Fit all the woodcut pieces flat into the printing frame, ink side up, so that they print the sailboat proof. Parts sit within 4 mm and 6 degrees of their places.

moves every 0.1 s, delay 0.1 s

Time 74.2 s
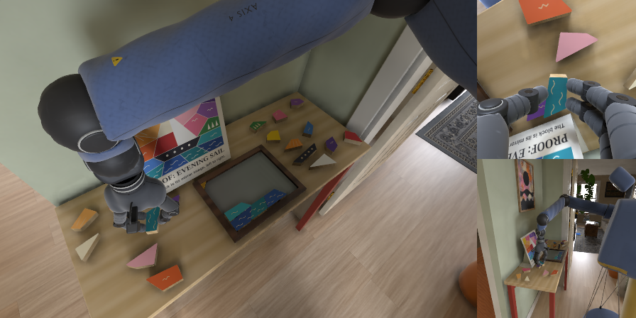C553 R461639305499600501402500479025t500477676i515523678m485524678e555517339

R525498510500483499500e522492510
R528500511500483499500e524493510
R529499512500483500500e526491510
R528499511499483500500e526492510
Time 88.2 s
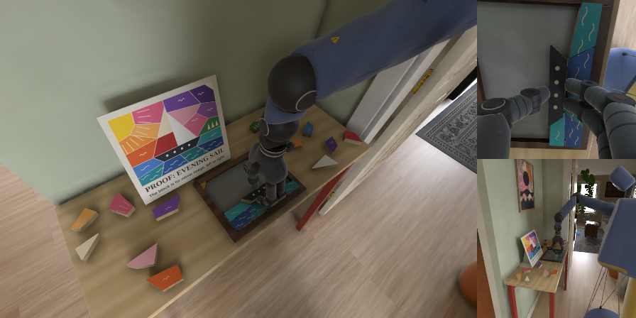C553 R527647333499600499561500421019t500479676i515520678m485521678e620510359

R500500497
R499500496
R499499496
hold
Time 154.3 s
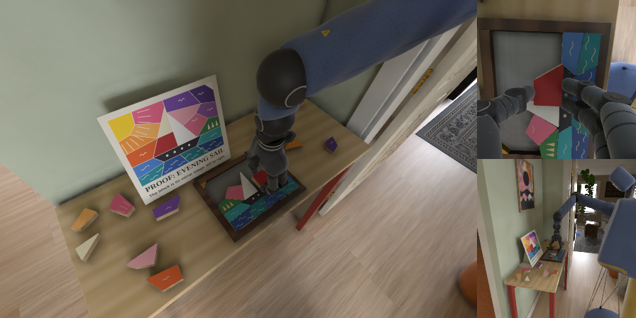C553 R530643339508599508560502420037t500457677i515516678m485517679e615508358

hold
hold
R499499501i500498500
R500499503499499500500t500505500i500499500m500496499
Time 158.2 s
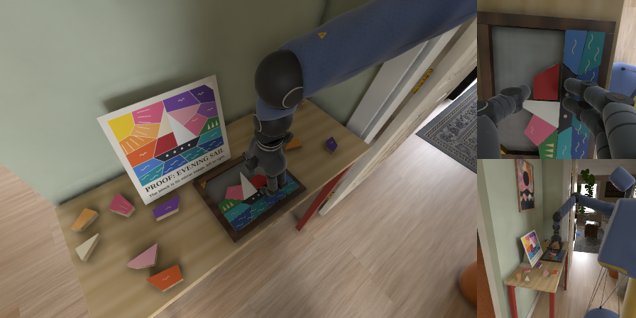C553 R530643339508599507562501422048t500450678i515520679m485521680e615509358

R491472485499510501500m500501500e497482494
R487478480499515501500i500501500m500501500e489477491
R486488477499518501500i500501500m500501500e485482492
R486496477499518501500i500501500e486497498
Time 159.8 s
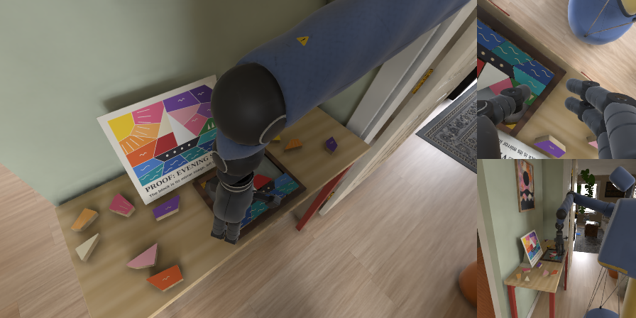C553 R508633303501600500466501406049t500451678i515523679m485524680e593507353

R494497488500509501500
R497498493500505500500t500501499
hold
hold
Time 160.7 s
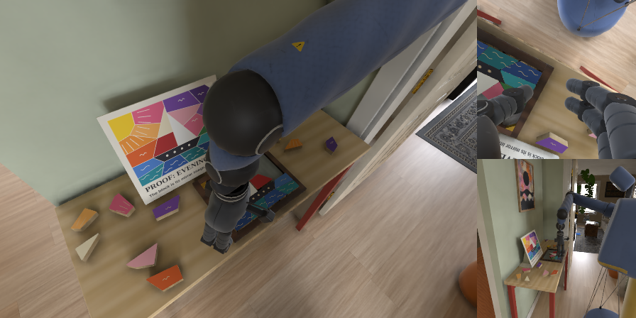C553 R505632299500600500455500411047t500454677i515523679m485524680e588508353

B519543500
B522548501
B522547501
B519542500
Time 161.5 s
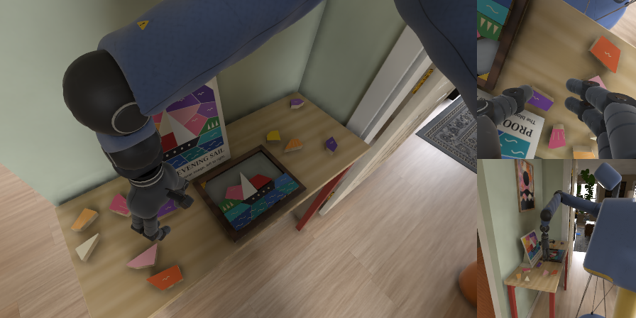C553 R469633304501600500455500411046t500454677i515523679m485524680e554507358

hold
hold
hold
hold
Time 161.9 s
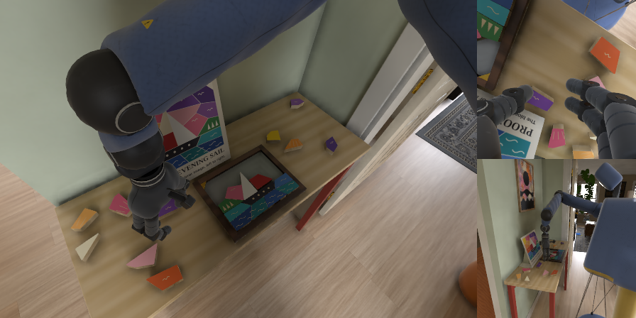C553 R470633304500600500455500411046t500454677i515523679m485524680e554508358

hold
hold
R494498497500503500500t500509500i500506499m500505499
R488498495500507500500t500512500
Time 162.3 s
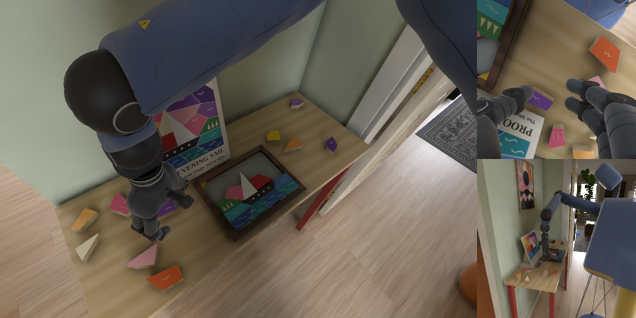C553 R469633304500600500455500411046t500454677i515523679m485524680e554508358

R482499493500511500500t500512500m500504499
R477500492500514500500t500500499i500500499m500500499e479494491
R475500492500516500500t500498499e475484486
R474498493501517500500t500502500i500499500m500500499e477491488
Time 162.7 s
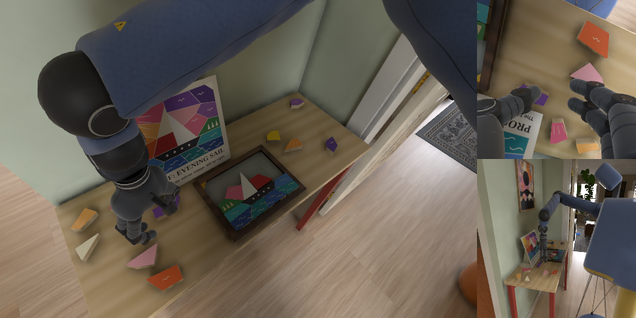C553 R462633301500600500442500419040t500466677i515528678m485528678e547507355

R475498493500517500500t500506500m500499500e480504493
R476499493500517500500e481508495
R475500492500517501500e480509495
R475501491500516501500i500502500m500502500
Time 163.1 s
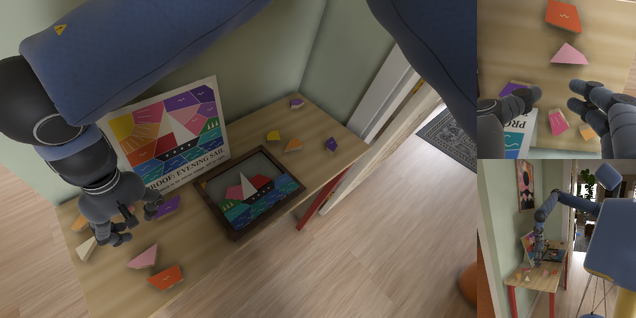C553 R451632298501600500422500437036t500468676i515527678m485527678e536506350

R475500492500516500500t500501500
R475499492501517500500
R474499492501517500500
R475499492500516500500
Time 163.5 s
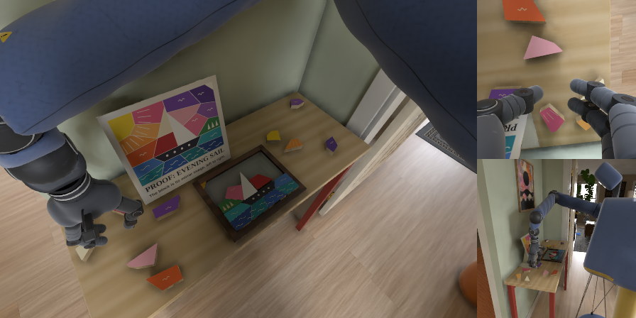C553 R440633295501600500409501459037t500470676i515529678m485528678e527510347

R476499493500517501500e482505491
R476499493501517501500e481495486
R475501492501517501500e479491483
R476505491500516500500e480500486
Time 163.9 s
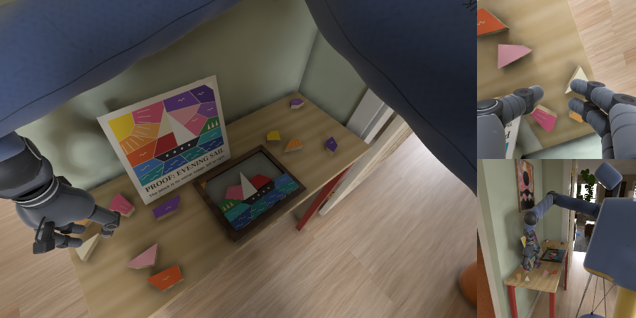C553 R429633292501600500401501484037t500470676i515529678m485529678e518511342

R477511493500515500500
R481519494500513501500
R490521496500508501500
R498518498
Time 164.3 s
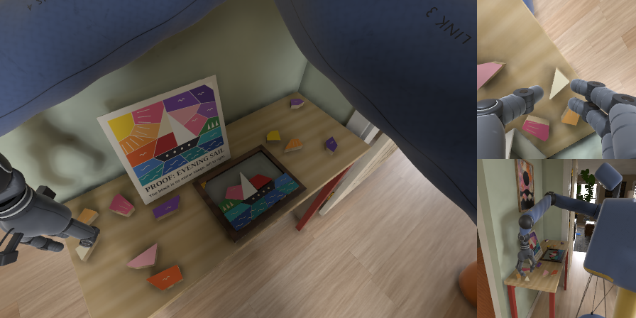C553 R419638289501600499400501507037t500470676i515529678m485529678e509514336

R502509498
R502502498
hold
hold
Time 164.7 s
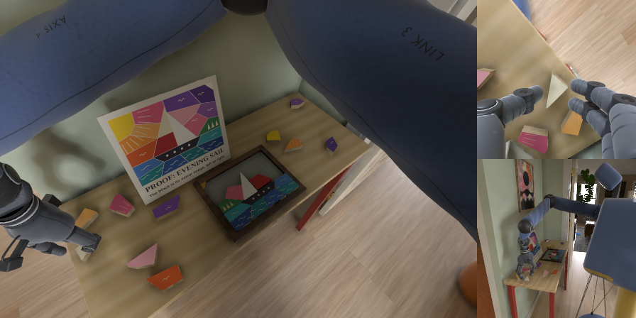C553 R419644288501600500400501510037t500470676i515529678m485529678e507519336

R501502500
R501505501501499501500
R501508500
R501509499
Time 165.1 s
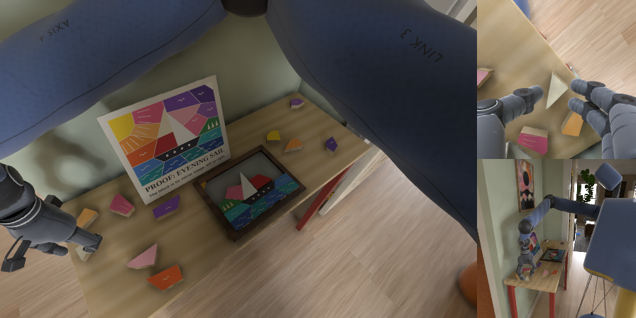C553 R419645289500600500400500509037t500470676i515529678m485529678e507519337

R500510499e498505500
R500510499
R501508499
R501506500
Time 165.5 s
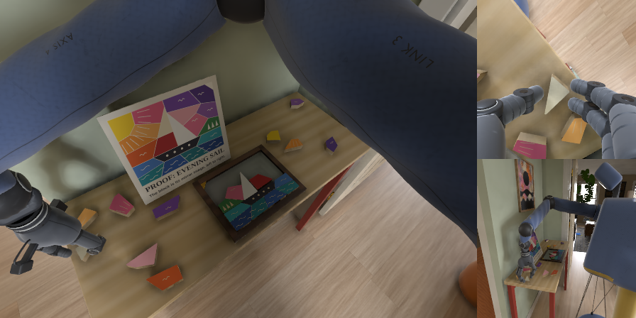C553 R419650289500600500400500509037t500470676i515529678m485529678e506522336

hold
hold
hold
hold
Rt500504500i500496500m500496500
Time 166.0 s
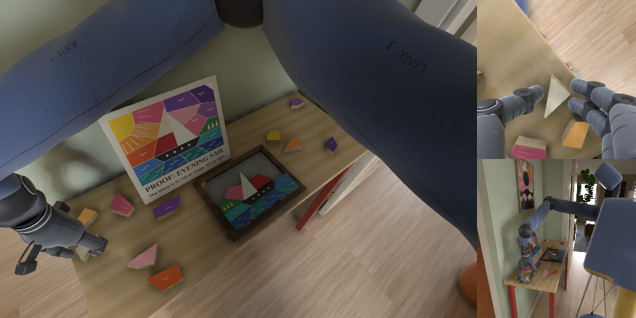C553 R419652289500600500400500509037t500470676i515529678m485529678e506523337

Ri500495500
Rt500504500m500496500
Rt500504500i500495500m500495500
Rt500504500i500495500
Rt500504500i500495500m500496500
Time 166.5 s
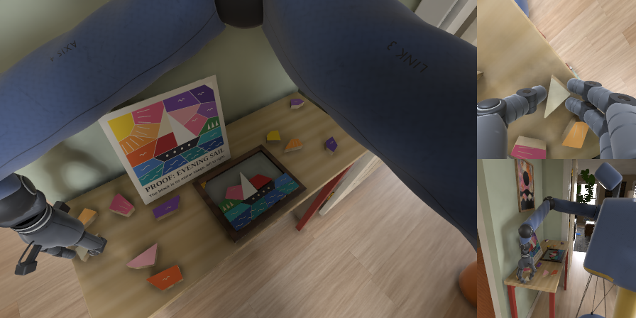C553 R419652289500600500400500509027t500475676i515524678m485524678e506523337

Rt500504500i500495500m500495500
Rt500504500i500495500
Rt500501500i500499500m500499500
Rt500503499i500498499m500498499
Rt500506497i500496498m500496498
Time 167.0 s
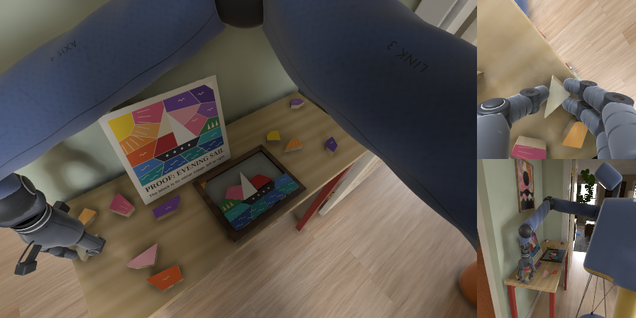C553 R419652289500600500400500509019t500478677i515519679m485520678e506523337

hold
Rt500506498i500495498m500495498
R501498499m500495499
R501490499
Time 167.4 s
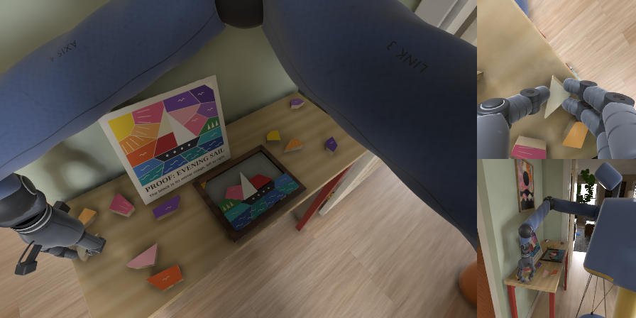C553 R419652289500600500400500509017t500479676i515519678m485520678e506523337

R503482500i500496499
R513476501500496500500
R525475502500492500500
R536480504500489500500e528480514
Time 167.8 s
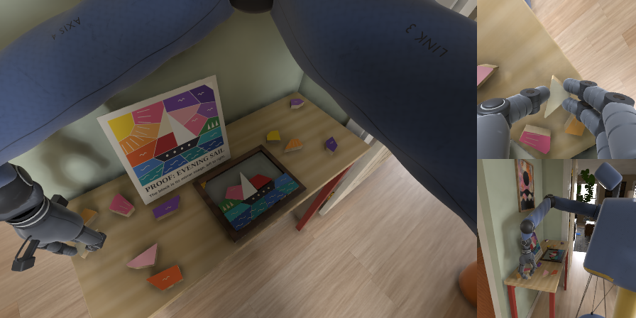C553 R423644290499600501400499504017t500479676i515519678m485520678e509518338

R541487505500487500500e532482516
R545493508500485499500e535487517
R545497511499485499500e536491517
R545498512499485499500
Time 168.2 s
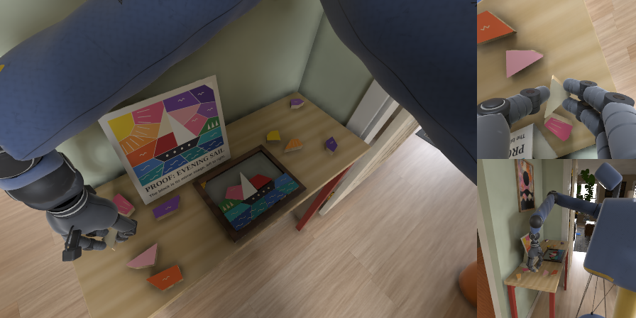C553 R441639293499600501401499484017t500479676i515519678m485520678e523510345

R544498513500484499500
R545499515500484499500
R544499516500484499500e542491514
R545499518500484499500e543490512
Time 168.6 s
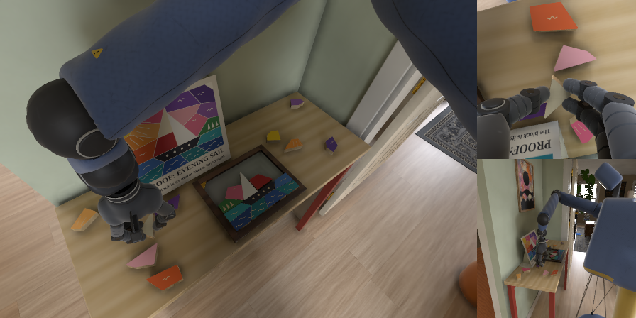C553 R461639300499600500408499461017t500479676i515519678m485520678e540507353

R543499519500484499500e544493511
R541499521500484499500e544494510
R539500522500484499500e544495509
R538500523500484499500e544496507
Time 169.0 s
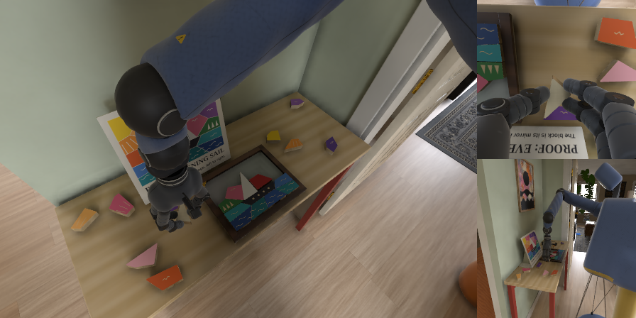C553 R480639310499600500421499439017t500479676i515519678m485520678e560502358

R538501524500483499500e545497506
R536499527500483499500e545496504
R534498529500484499500e545496502
R533499530500484499500e544497500
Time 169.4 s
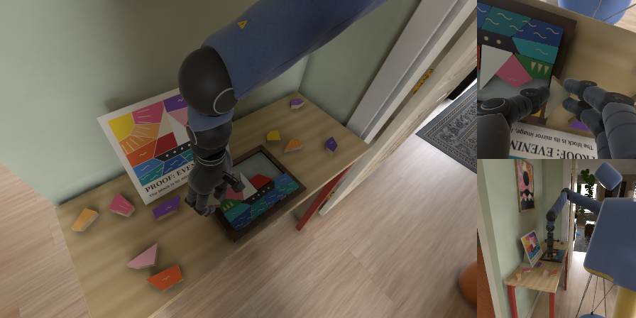C553 R497639322499600500439499420017t500479676i515519678m485520678e580500360

R530499530500484499500e540498499
R530499533501484499500e541498498
R531499536501484500500e541498497
R530500535500485500500
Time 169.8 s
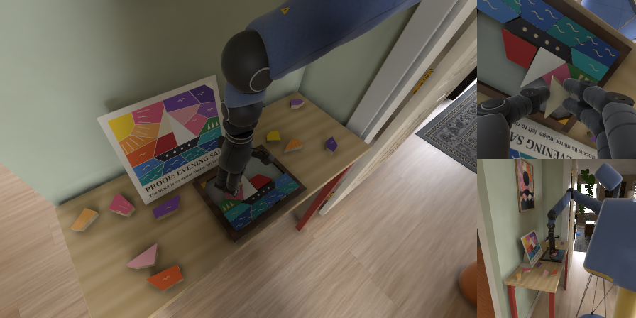C553 R510639337500600500461499408017t500479676i515518678m485520678e599499360

R527502532500486499500
R518507522501490499500
R509510511501495500500
R503506503501498500500
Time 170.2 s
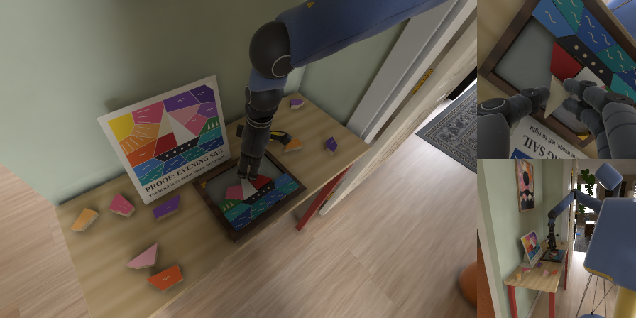C553 R521642349500600499478499402017t500479676i515518678m485520678e612500359

R500501500
hold
hold
R498500499501499499500
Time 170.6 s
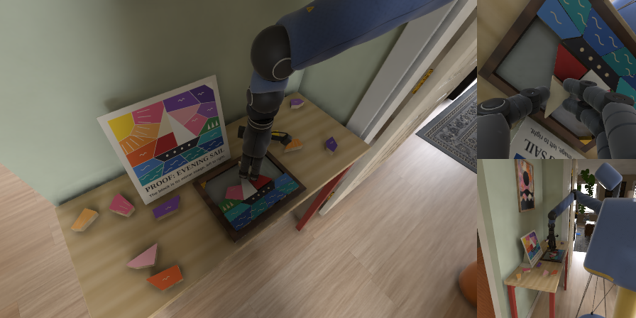C553 R521643350500600500479500402017t500479676i515518678m485520678e613501360

R497502499t500504499i500497499m500495498
R497504499
R499505499
R499504499m500496499e500503501
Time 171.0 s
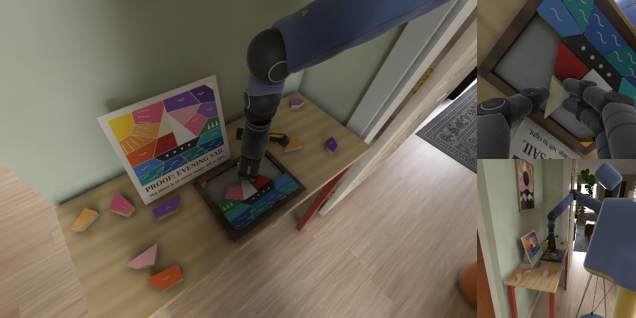C553 R520645350501600500480500402017t500479676i515518678m485519678e611502360

R499503499t500503499i500498500m500497499e500502501
Ri500499500
hold
hold
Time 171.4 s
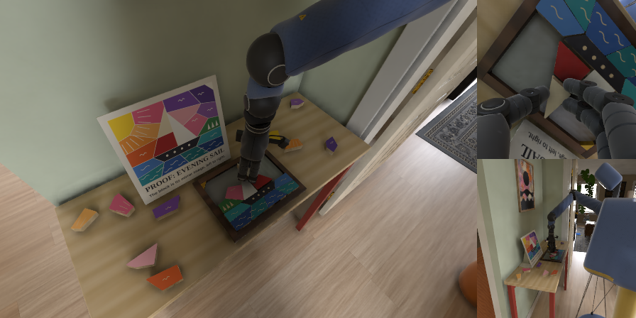C553 R520646350500600500480500402018t500479676i515519678m485520678e610502361

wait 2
R500499498
R501500497
R501500496
R501499496
R501499497499499500500
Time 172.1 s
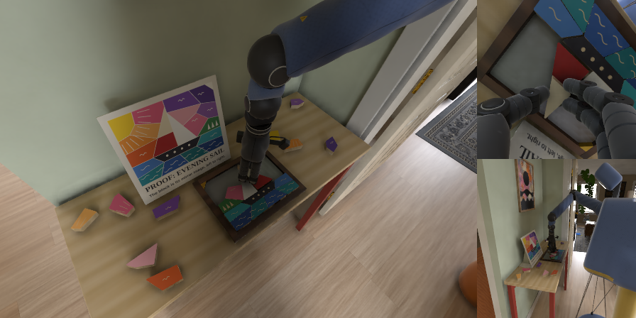C553 R521647349500600500480501402018t500479676i515519678m485519678e611502361

R501499498
R500500498
R499500497
hold
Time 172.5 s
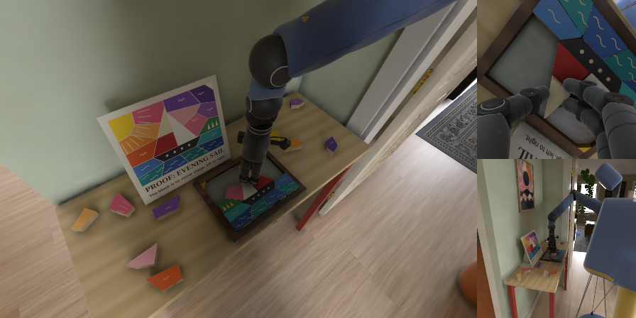C553 R521647349500600499481500402018t500478676i515518678m485519678e612503361

hold
Rt500504499i500498499
hold
Rt500503499m500498499
Rt500501500i500499500m500499500
